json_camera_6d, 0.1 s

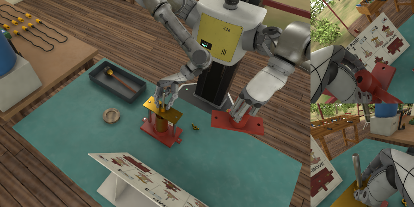R 32 9 869, -18 95 25, -96 -22 14, 10, tips 16 32 134, 16 70 136, 7 48 68, -11 47 60. L 261 20 649, -1 61 79, 72 -54 43, 43, tips 14 -21 134, 26 -80 136, 7 -80 136, -11 -47 60. Base. Camera 878, 1 -61 -79
{"right": {"position": [0.032, 0.009, 0.869], "rotation": [-0.190, 0.216, -0.958, -0.965, -0.221, 0.142], "gripper": 0.010, "thumb": [0.016, 0.032, 0.134], "index": [0.016, 0.070, 0.136], "middle": [0.007, 0.048, 0.068], "ring": [-0.011, 0.047, 0.060]}, "left": {"position": [0.261, 0.020, 0.649], "rotation": [-0.694, -0.576, 0.433, 0.720, -0.543, 0.432], "gripper": 0.043, "thumb": [0.014, -0.021, 0.134], "index": [0.026, -0.080, 0.136], "middle": [0.007, -0.080, 0.136], "ring": [-0.011, -0.047, 0.060]}, "base": [0.000, 0.000, 0.000]}

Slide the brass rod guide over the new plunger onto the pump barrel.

{"right": {"position": [0.032, 0.011, 0.873], "rotation": [-0.191, 0.215, -0.958, -0.965, -0.220, 0.143], "gripper": 0.000, "thumb": [0.016, 0.066, 0.120], "index": [0.023, 0.035, 0.120], "middle": [0.007, 0.048, 0.068], "ring": [-0.011, 0.046, 0.061]}, "left": {"position": [0.262, 0.017, 0.646], "rotation": [-0.694, -0.576, 0.432, 0.720, -0.543, 0.432], "gripper": 0.028, "thumb": [0.016, -0.057, 0.122], "index": [0.024, -0.061, 0.131], "middle": [0.007, -0.064, 0.131], "ring": [-0.011, -0.046, 0.060]}, "base": [0.000, 0.000, 0.000]}
